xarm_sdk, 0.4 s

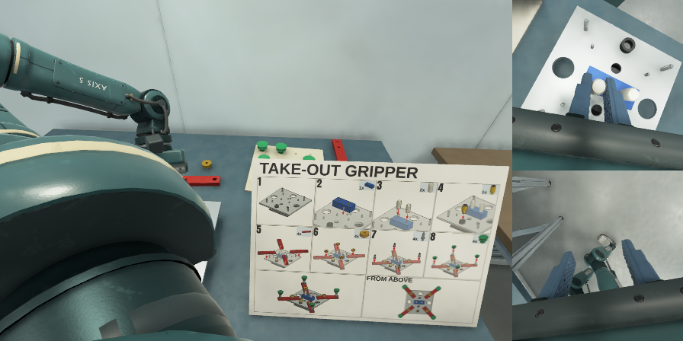R 309 -421 167, 0 0 -100, -68 -73 0, 60. L 158 443 133, -28 -51 -81, -87 49 0, 16. Base. Head 50 40. Camera 84 65 524, 49 59 -64, 76 -64 0
right.set_servo_cartesian([309.5, -420.8, 167.0, -180.0, -0.2, -42.7])
right.set_gripper_position(466)
left.set_servo_cartesian([158.5, 442.7, 132.6, -179.8, -35.9, -119.3])
left.set_gripper_position(126)
base.move(0.0, 0.0, 0.0)
head.move(49.9, 40.0)

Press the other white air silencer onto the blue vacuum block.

right.set_servo_cartesian([309.5, -420.8, 166.9, -180.0, -0.2, -42.8])
left.set_servo_cartesian([154.4, 434.5, 130.7, -179.8, -35.9, -119.3])
left.set_gripper_position(2)
